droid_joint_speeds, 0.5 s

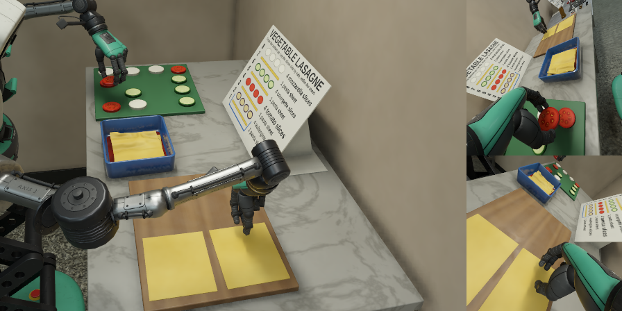R joints 102 47 -75 52 107 -96 -79, 611 -348 66, -1 -18 -98, 4 98 -18, 27, tips 15 26 124, 24 68 126, 6 68 126, -10 41 65, -21 39 59. L joints 100 101 -72 123 118 -70 -33, 407 322 107, 1 -1 -100, -59 81 -1, 43, tips 15 -17 124, 24 -75 126, 6 -74 125, -10 -42 57, -22 -42 51. Torso joints 161. Base. Camera 317 -1045 771, 28 77 -57, 95 -30 6

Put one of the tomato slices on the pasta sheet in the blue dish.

[0.00, 0.00, 0.00, 0.00, 0.00, 0.00, 0.00, 0.72, 0.000, 0.000, 0.000, 0.000, 0.000, 0.000, 0.000, 0.000, 0.000, 0.000, 0.000, 0.000, 0.000, 0.000, 0.000, -0.07, -0.55, 0.11, 0.12, -0.37, 0.09, 0.65, 0.71, 0.000, 0.000, 0.000, 0.000, 0.000, 0.000, 0.000, 0.000, 0.000, 0.000, 0.000, 0.000, 0.000, 0.000, 0.000, 0.000, 0.000, 0.000, 0.000]
